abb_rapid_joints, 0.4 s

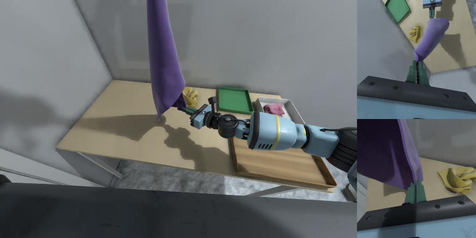R joints 92 38 -97 105 -26 -19 -80, 563 -7 146, 60 76 -22, 78 -62 -2, 3. L joints 148 12 -75 57 -87 106 85, 568 85 584, 42 -10 -90, -53 78 -33, 4. Torso joints 435. Base. Head 3 52. Camera 173 4 560, 62 3 -78, 5 -100 0
T_ROB_R: MoveAbsJ [91.8,38.1,-97.3,104.8,-26.2,-18.6,-80.2], vmax, fine, tool0;
T_ROB_R: g_MoveTo 2.8;
T_ROB_L: MoveAbsJ [148.1,12.0,-74.8,57.0,-86.9,105.6,85.3], vmax, fine, tool0;
T_ROB_L: g_MoveTo 4.0;
Set_torso [435.4];
Set_base [0.0,0.0,0.0];
Set_head [2.9,51.6];

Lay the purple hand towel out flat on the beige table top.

T_ROB_R: MoveAbsJ [86.1,42.3,-87.5,101.7,-32.0,-3.0,-77.5], vmax, fine, tool0;
T_ROB_R: g_MoveTo 0.4;
T_ROB_L: MoveAbsJ [147.6,13.1,-74.5,56.1,-87.2,105.0,74.3], vmax, fine, tool0;
T_ROB_L: g_MoveTo 5.7;
Set_base [0.2,0.1,0.0];
